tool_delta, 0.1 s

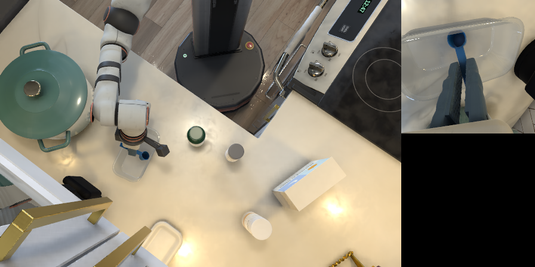R -191 874 89, -20 94 -29, -17 -32 -93, 11. Camera 936, 0 99 16, 100 0 0

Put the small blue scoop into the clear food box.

R501498505500500500517
